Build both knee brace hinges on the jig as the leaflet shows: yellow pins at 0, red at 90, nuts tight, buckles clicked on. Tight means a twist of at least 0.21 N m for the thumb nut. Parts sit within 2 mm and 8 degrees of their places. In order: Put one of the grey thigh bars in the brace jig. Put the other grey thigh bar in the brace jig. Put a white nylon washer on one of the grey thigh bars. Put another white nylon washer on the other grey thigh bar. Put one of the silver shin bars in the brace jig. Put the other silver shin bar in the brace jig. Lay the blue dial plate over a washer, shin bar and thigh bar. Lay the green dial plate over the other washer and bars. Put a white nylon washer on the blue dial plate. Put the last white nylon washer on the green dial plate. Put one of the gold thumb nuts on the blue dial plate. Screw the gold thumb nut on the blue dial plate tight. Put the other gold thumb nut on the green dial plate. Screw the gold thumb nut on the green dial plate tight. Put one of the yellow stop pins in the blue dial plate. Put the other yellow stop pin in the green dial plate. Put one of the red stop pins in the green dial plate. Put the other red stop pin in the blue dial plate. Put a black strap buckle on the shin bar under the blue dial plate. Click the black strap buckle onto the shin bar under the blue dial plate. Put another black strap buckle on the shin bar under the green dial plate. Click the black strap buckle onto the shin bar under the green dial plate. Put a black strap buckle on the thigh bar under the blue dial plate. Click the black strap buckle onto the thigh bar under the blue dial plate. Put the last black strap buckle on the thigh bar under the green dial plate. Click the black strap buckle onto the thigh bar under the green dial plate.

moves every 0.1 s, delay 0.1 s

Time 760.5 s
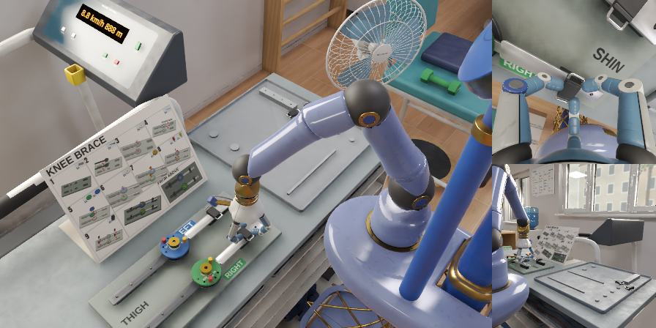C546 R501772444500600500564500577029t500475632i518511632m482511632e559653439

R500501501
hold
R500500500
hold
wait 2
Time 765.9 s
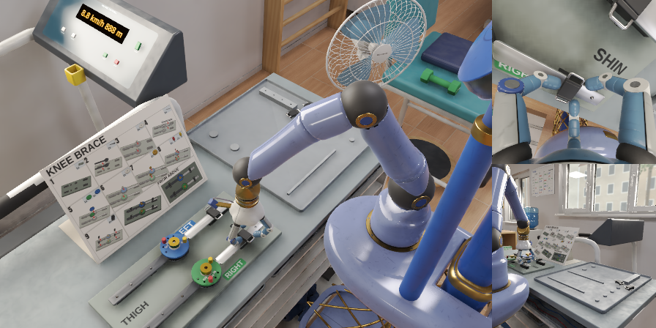C546 R502774445500600500564500577039t500471632i523514632m477514632e558654439

R500494500
R499492499
R499492499t500501500m500499500
R499493498i499500500
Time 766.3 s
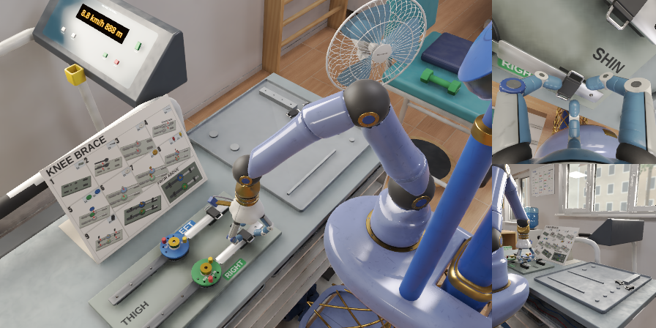C546 R502772445500600500564500577040t500472632i524514632m476514632e559653439

R498494497t500501500
R498496497t500501500i498499500m502499500
R498498498i500500501m500500501
Rt500501500i499499500m501499500
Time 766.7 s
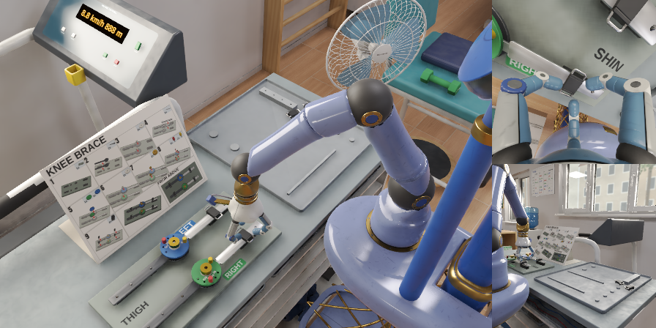C546 R501769443500600500564500577038t500473632i523514632m476513632e561653439

R500500500m500500501
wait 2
R500501500t500503500i497498500m504498499
Rt500507500i494496500m508496499
R500502500t500511500i490494500m511494499
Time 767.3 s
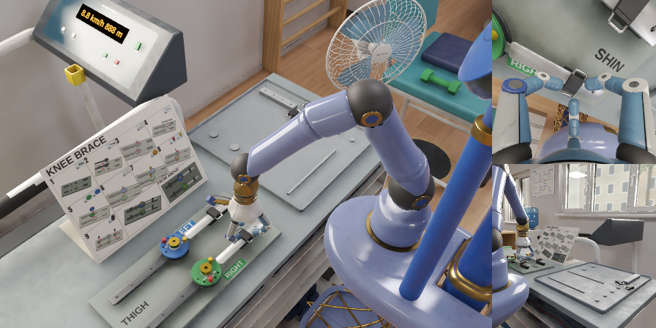C546 R501770443500600500564500577035t500474632i522513632m477513633e560653439

R500502500t500503500i496498500m504498500
R501502499t500502500i496498500m504498500
Rt500502500i496498500m504498500
hold
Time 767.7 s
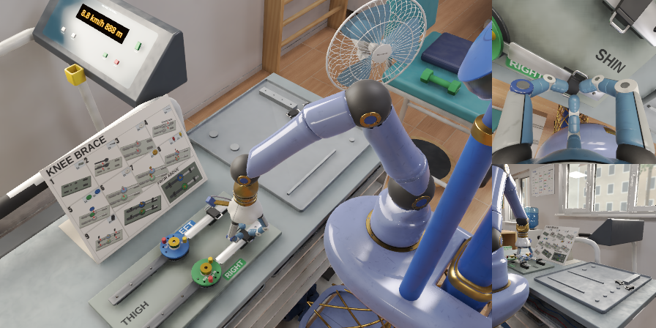C546 R501771443500600500564500577019t500481632i515509632m485509632e560653439

R500500500t500504500i496498500m504497500
R500501500t500504500i496498500m504497500
R500502500t500505500i496498500m504497500
R500503500t500504500i496497500m504498500
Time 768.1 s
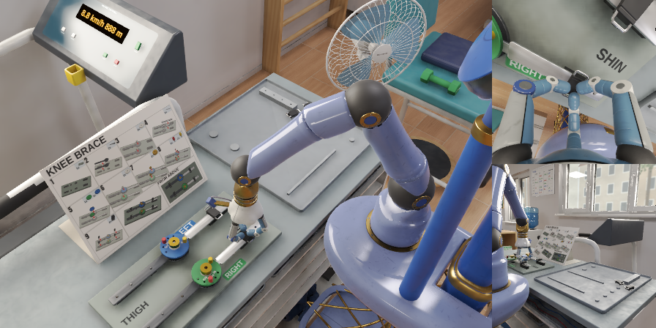C546 R501771443500600500564500577009t500486633i510506633m490505633e560653439

Rt500505500i496497500m505498500
R501502500t500505500i496497500m504498500
Rt500505500i496498500
R500503500t500503497i495498496m505498496
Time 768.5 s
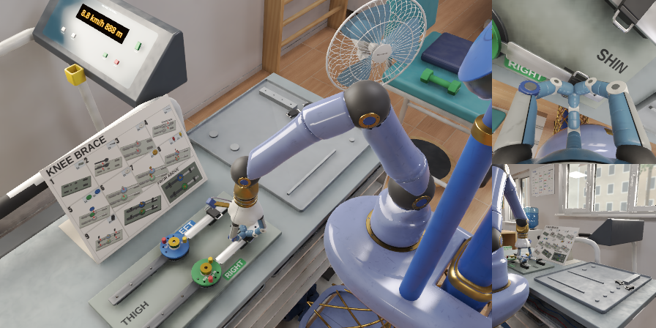C546 R501772443500600500564500577000t500491633i507503633m494503633e559653439

R500504500t500511492i485492488m515492488
R500505500t500517486i478488478m522488478
R500506500t500519484i476487475m524486475
R500506500t500517486i477488477
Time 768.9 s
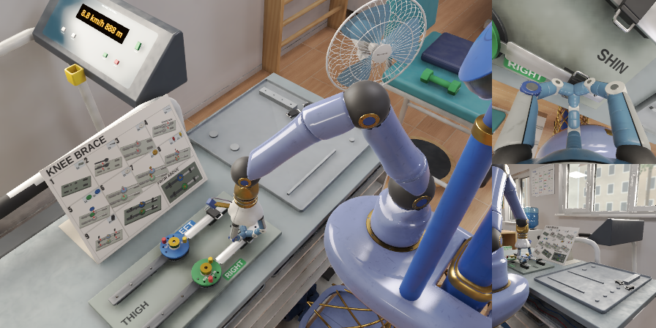C546 R501772443500600500564500577000t500493632i506503632m495503632e559654439

R500507500m523487477
R500508500
R500509500
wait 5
R500506500
R500503501
R500500501
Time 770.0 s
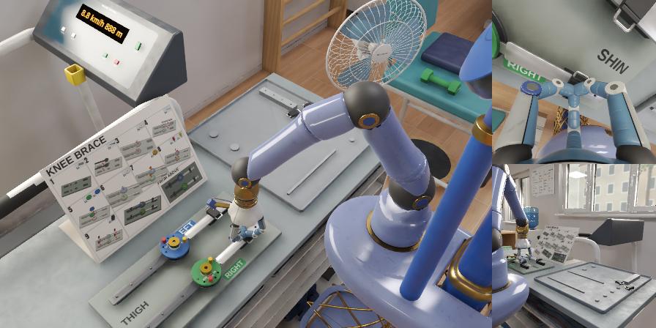C546 R501772443500600500564500577000t500494631i506503631m495503632e559654439

R500497501i478488478m522487478
R500495500t500511491i483491485m516491485
R501495500t500504497i493497495m506497495
R501496501t500492500i506504500m493504500
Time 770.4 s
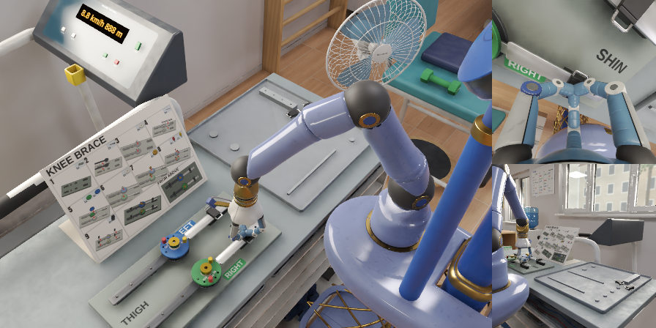C546 R501771443500600500564500577000t500494632i506502632m495503632e560653439

R501498502t500497501i503502501m497502501
R501500503t500493501i507505501m493504501
R501501503t500490501i510506501m490506501
Rt500485500i513508500m486508500
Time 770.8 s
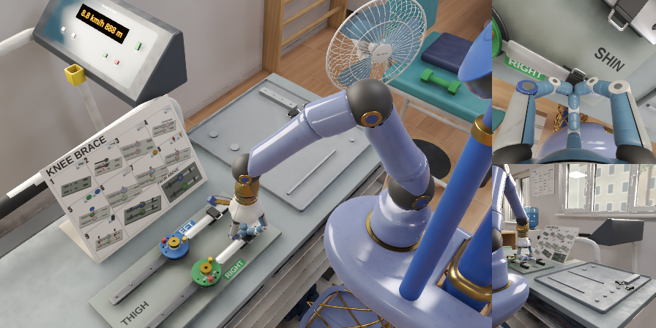C546 R501770444500600500564500577006t500488633i509505632m491505633e560653439

R501500500t500487500i512507500m487508500
Rm492505500
hold
Ri502501500
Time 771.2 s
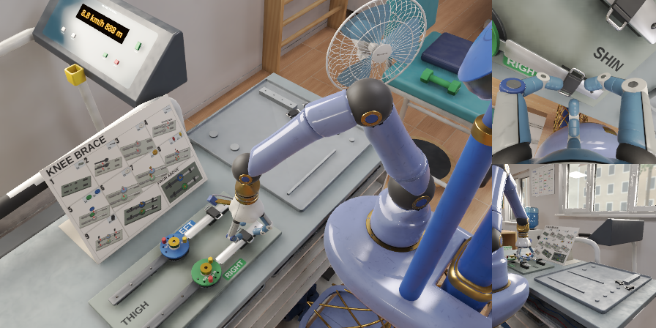C546 R501770444500600500564500577038t500473633i523513632m477513633e560653439

hold
hold
R500501500
R500503501
R501504501
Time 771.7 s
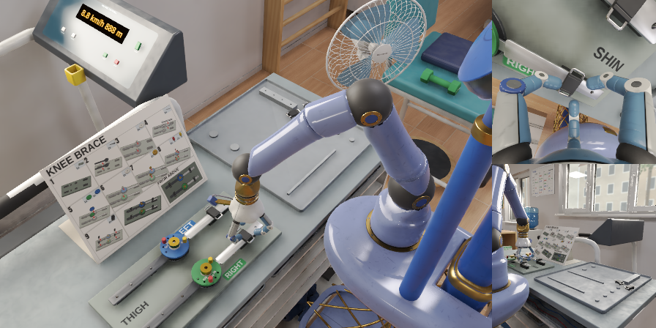C546 R501771444500600500564500577041t500471633i525514633m475514633e560653439

R501505501
R501505500
R500505500
R500505500
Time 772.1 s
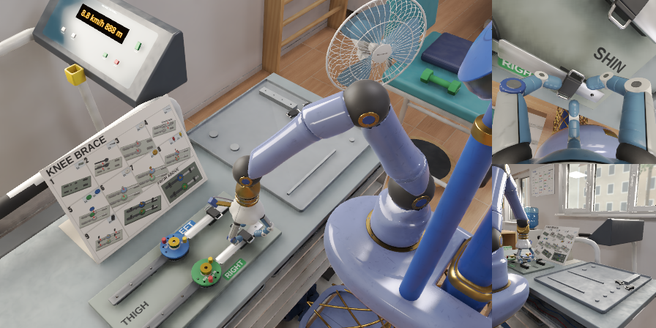C546 R502773444500600500564500577041t500471633i525514633m475514633e559653439

R500504500
hold
hold
Rt500503500i499499500m502499500
Rt500503499i498499499m502499499
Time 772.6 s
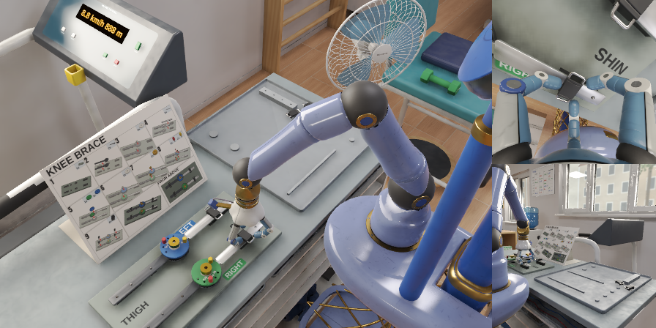C546 R502774444500600500564500577041t500472633i525514633m475514633e558654439

Rt500504498i495497498m505497498
Rt500500499i498499500m502499500
Rt500501499i498499499m502499499
Rt500504498i496498498m504498498
Rt500506497i494496496m507496496
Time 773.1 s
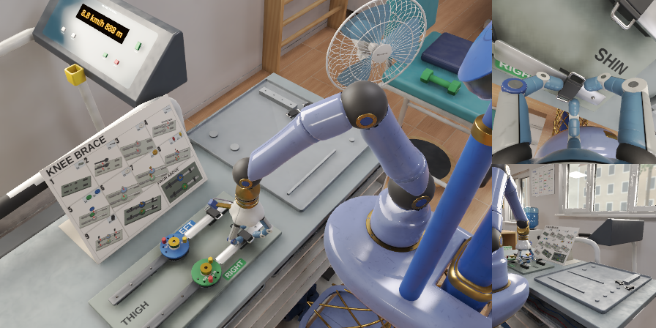C546 R502774444500600500564500577034t500474632i521512631m479512632e558654439

hold
Rt500506498i494496498m505496498
Rt500505499i497498499m501497500
hold
R501500500
Rm501497499
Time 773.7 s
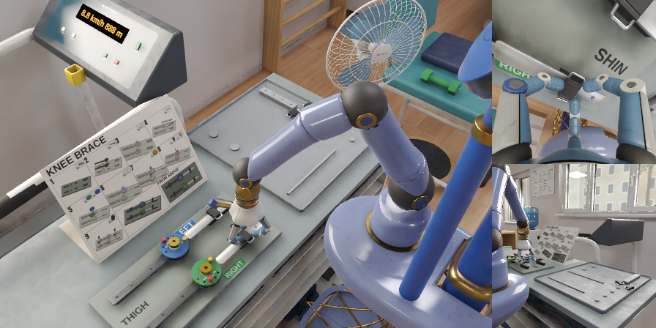C546 R502774444500600500564500577029t500475632i519511631m483511631e558654439

Rt500506497i496497498m502496498
Ri495496497m503496498
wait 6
R501499500
hold
R500498501t500507497m502495498
hold
R500498500
R500497500t500506497i496496498m501495499
Rt500507496i495495497m502495498
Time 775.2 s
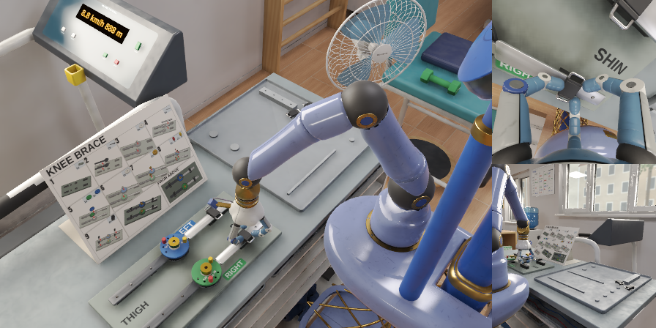C546 R502774444500600500564500577029t500476632i519511631m483511631e558654439

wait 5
R501500499
R501501499
R500501500i496496497m501495498
R500501500i496495497m501494498
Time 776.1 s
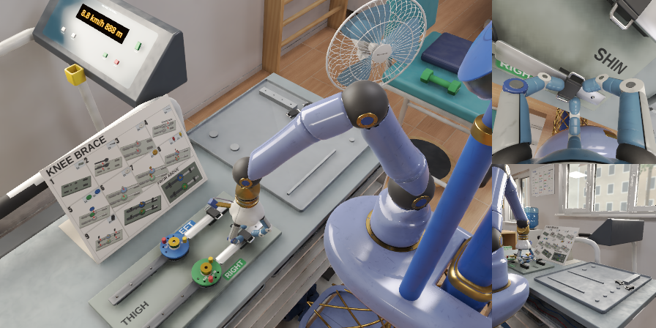C546 R502774444500600500564500577029t500476632i519511631m482511631e559654439

hold
R500501499
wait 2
Rt500505498i497496498m501496499
Rt500502499i499499499m500498499
Rt500499500i501500500m499500500
Rt500499500i501501500m499501500
R500500500t500498500i502501500m498501500
hold
Rt500498500i502501500m498500500
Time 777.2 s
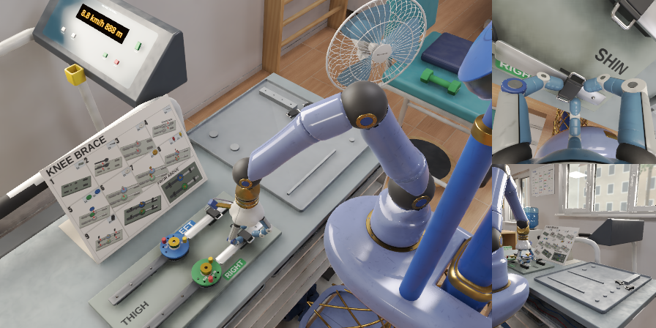C546 R502774444500600500564500577033t500473632i521513631m481513631e558654439

Rt500497500i503501500m497501500
Rt500498500i502501500
Rm497501500
Ri501500501m497501501
R500499500i501500501
R501498500i502501501m497501501
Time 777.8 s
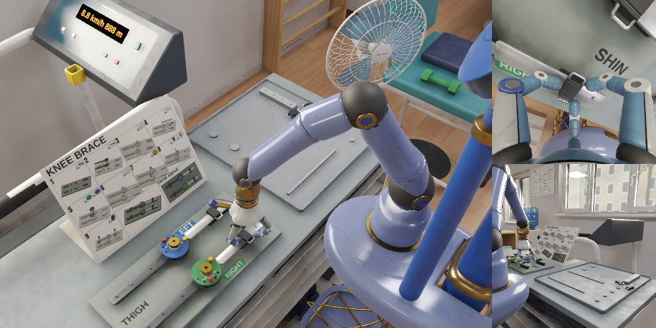C546 R502774444500600500564500577039t500471632i523514631m477514631e558654439

R501495500
R501493501
R501491501
R500490500
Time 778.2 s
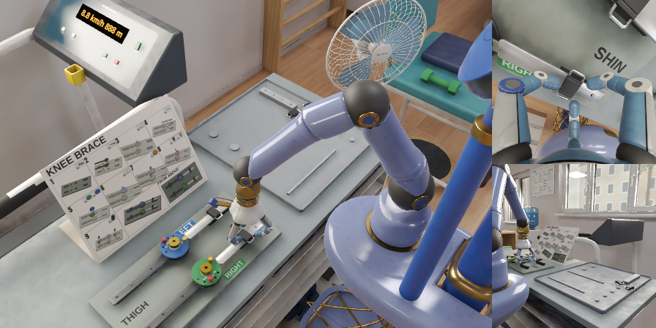C546 R502772444500600500564500577042t500471632i525514632m475515632e559653439

R499491500
R500494500
R500497500
hold
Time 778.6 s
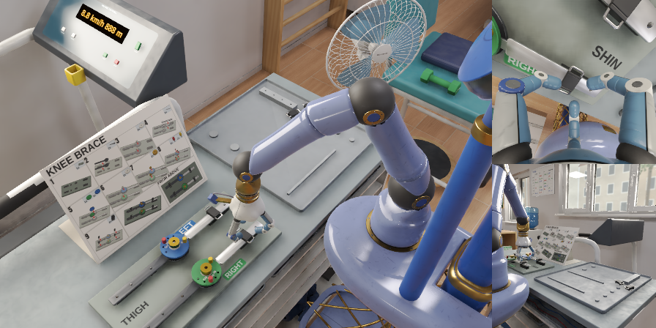C546 R502769444500600500564500577042t500471632i525515632m475515632e562652440

hold
R501497504500499500500
R503494509500497500500t500502500i498499500m502499500
R506491515500495500500t500503500
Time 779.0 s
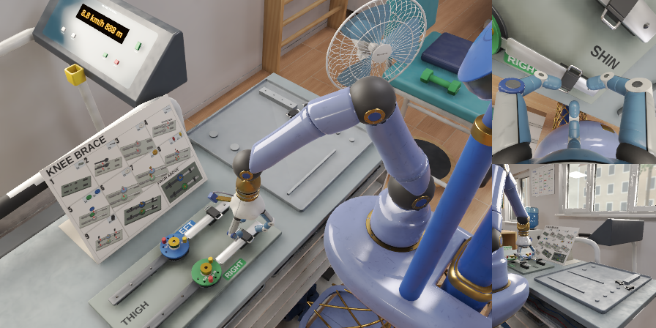C546 R502768446500600500563500578042t500471632i525515632m475515632e562652440

R508490520500493500500t500505498i495497498m504497498
R509491528500492500500t500503500i497498500m503498500
R510494535500491500500t500501500i499499500m501499500
R511497539500490500500t500502500i497498499m503498499
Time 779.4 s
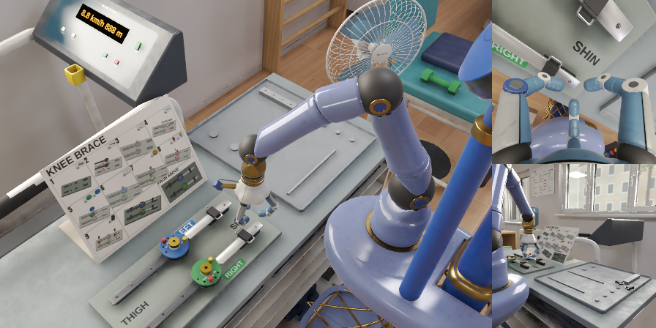C546 R506764456500600500554500584033t500475632i521512631m478513631e566649444

R511497541501490500500t500502501i497498501m503498501
R511497543501490500500t500503501
R511498544500490499500t500503501i497498502m503499502
R512500544500490499500t500504500i497498500m504498500
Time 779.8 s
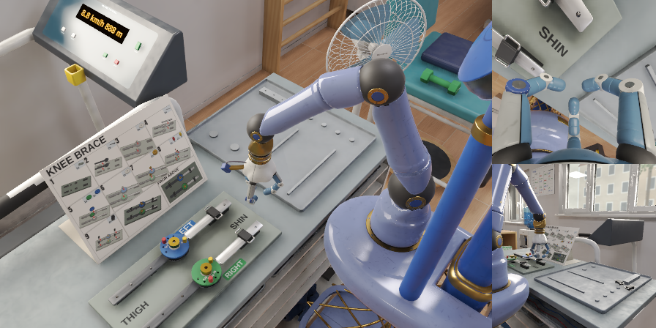C546 R510763474500600500540500592028t500478633i519511632m481511632e568648451

R512501543501490500500t500500499i498499499m502499499
R512500542501489500500t500503498i495497497m505497497
R511499541500490500500t500504500i496498500m504498500
R511498542500490500500t500504501m503498501
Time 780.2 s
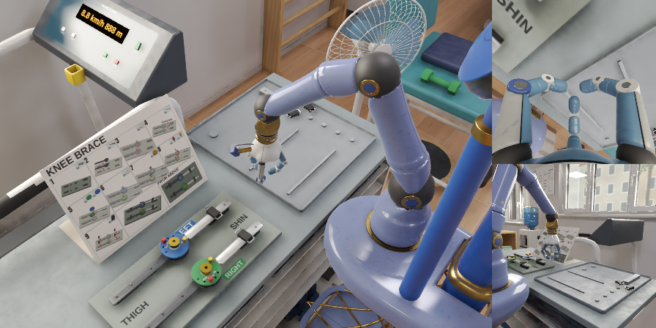C546 R516763493500600500525500597020t500481632i515508631m485509631e568649458

R512498543501490500500t500503501i497499502m502498502
R512498543501490500500t500504501i497498501m503498501
R512498543500490500500t500504500i496498500m504498500
R512499543500490500500t500505500m504498500
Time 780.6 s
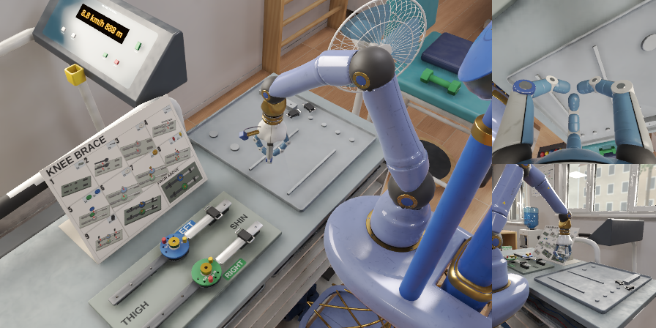C546 R521762512500600500510500599011t500486633i511506633m488507633e567651466

R512500542501490500500t500502499i496498498m503498498
R512502542501492500500t500502500i499499500m501499500
R513503542501493500500
R514505541501493500500
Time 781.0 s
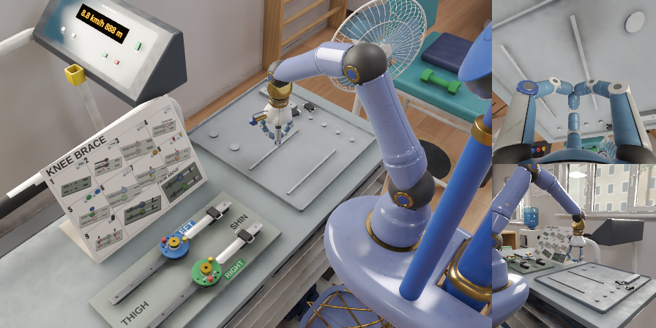C546 R526762531500600499496501600004t500489633i508505632m491505632e566655476

R515506541500493500500
R515505542500493500500
R514504543501493501500
R514504542501493501500
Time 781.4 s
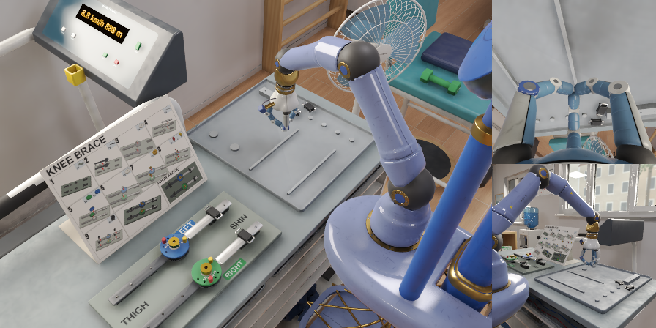C546 R532765550500600499486501599004t500490633i508505633m491505633e565661487

R514504541501493500500
R514505541501493500500
R514507541501494500500
R514508539501495500500
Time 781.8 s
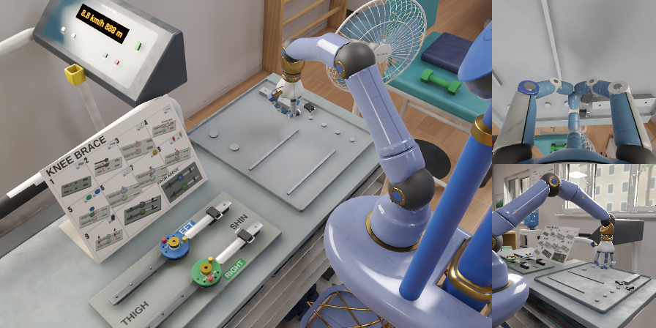C546 R538767568500600499475501597004t500490633i508505633m491505633e566669499

R512508535501495500500
R510509527
R508510520501499501500
R505508513
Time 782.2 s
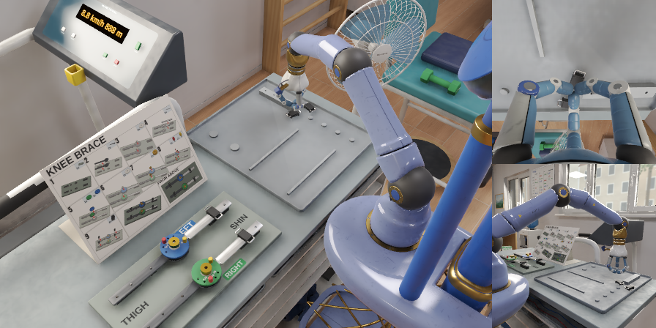C546 R543771582500600499470501595004t500490633i508505633m491505633e568680509

R503505508
R501503503
hold
R500500500500499500500
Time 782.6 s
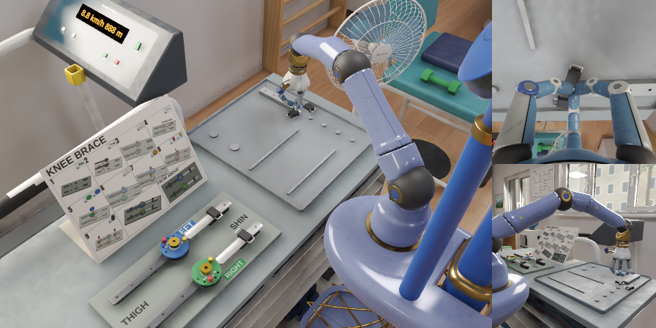C546 R544773585499600500470500595004t500490633i508505633m491505633e569683512

hold
hold
hold
R500501499
R500503499
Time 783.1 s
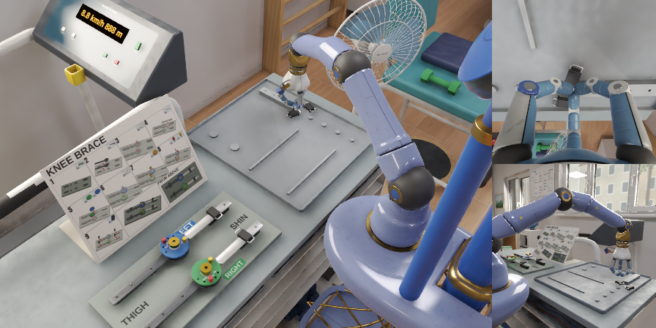C546 R544773585499600500469500595004t500490633i508505633m491505633e569683513

R501504499m501500500
R501505499
R501505499
R501505499
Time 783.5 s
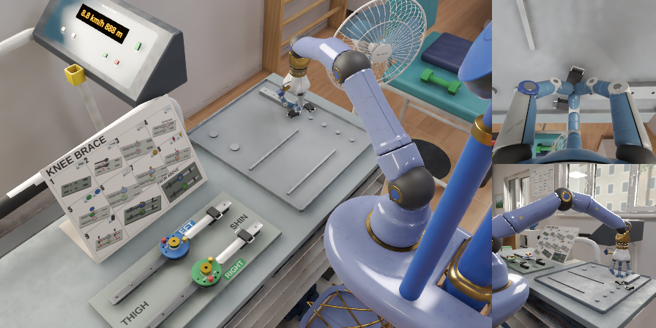C546 R544775585499600500469500595004t500490633i508505633m492505633e569684513

R501505499
R501506499
R500506499
R500506499
